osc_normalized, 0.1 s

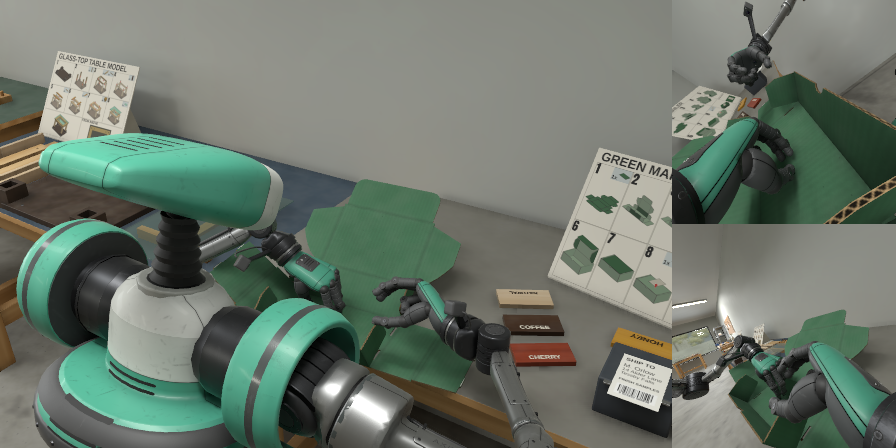R 427 -121 928, -27 89 -37, 83 41 37, 38, tips 15 21 125, 24 74 126, 6 73 125, -10 40 66, -22 39 60. L 466 32 820, 6 -21 -98, -3 98 -21, 11, tips 15 -34 123, 24 -60 125, 7 -59 125, -10 -40 66, -21 -39 59. Base. Camera -417 -610 1629, 72 50 -48, 56 -83 -2

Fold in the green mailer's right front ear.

[-0.007, 0.014, -0.008, 0.017, -0.015, -0.042, 0.36, 0.000, 0.042, -0.006, 0.000, -0.025, -0.006, 0.000, -0.028, -0.006, 0.000, 0.000, 0.000, 0.005, 0.000, -0.007, 0.000, 0.000, 0.000, 0.000, 0.000, 0.000, 0.56, -0.001, -0.009, 0.005, 0.000, 0.000, 0.000, 0.000, 0.000, 0.000, 0.000, 0.000, 0.000, 0.000, 0.000, 0.000, 0.000, 0.000, 0.000]
